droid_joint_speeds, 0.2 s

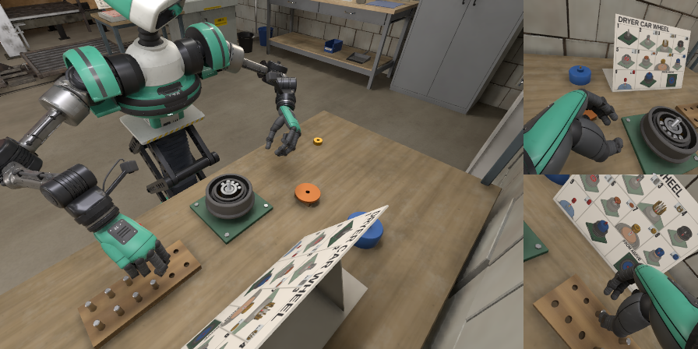R joints 56 63 -36 95 71 -70 4, 577 -340 957, 0 0 -100, 95 30 0, 28, tips 15 25 124, 24 68 125, 6 68 125, -10 40 66, -21 39 60. L joints 42 59 -32 121 69 -50 62, 510 102 993, 0 -74 -67, -100 0 0, 28, tips 15 -25 124, 24 -68 125, 6 -68 125, -10 -41 66, -22 -40 60. Torso joints 229. Base. Camera 942 -368 1471, -53 51 -68, 69 72 0

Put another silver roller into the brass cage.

[-0.27, 0.02, -0.01, -0.17, -0.07, 0.35, -0.06, 0.71, 0.000, 0.000, 0.000, 0.000, 0.000, 0.000, 0.000, 0.000, 0.000, 0.000, 0.000, 0.000, 0.000, 0.000, 0.000, 0.00, 0.00, 0.00, 0.00, 0.00, 0.00, 0.00, 0.71, 0.000, 0.000, 0.000, 0.000, 0.000, 0.000, 0.000, 0.000, 0.000, 0.000, 0.000, 0.000, 0.000, 0.000, 0.000, 0.000, 0.000, 0.000, 0.00]
